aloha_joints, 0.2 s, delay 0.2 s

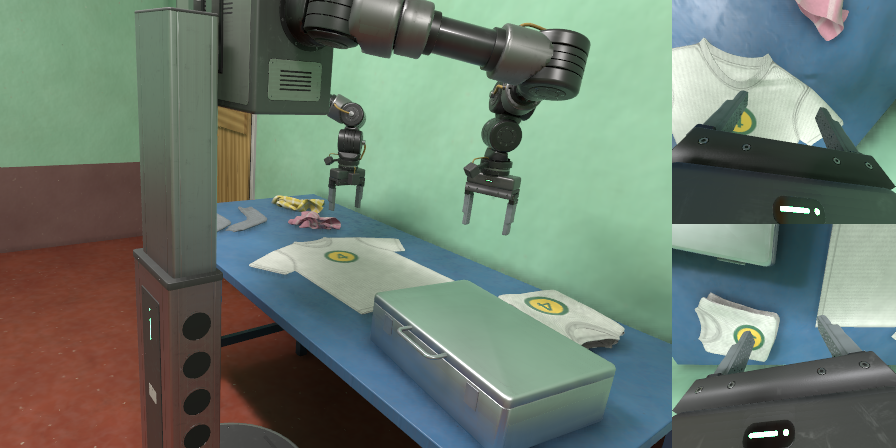R joints 79 45 -99 98 -74 -10 131, 495 -331 222, 0 0 -100, -20 98 0, 89. L joints 69 25 -100 74 -67 -13 46, 536 230 121, 0 0 -100, 100 -4 0, 95. Torso joints 930. Base. Camera -501 -993 541, 61 74 -29, 78 -62 8
[1.203, 0.439, -1.745, 1.294, -1.163, -0.230, 0.795, 0.86, 1.379, 0.779, -1.731, 1.708, -1.298, -0.173, 2.290, 0.81, 0.930, 0.000, 0.000, 0.000]

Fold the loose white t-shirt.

[1.174, 0.427, -1.754, 1.248, -1.121, -0.230, 0.762, 0.80, 1.354, 0.662, -1.789, 1.643, -1.227, -0.195, 2.081, 0.72, 0.931, 0.000, 0.000, 0.000]
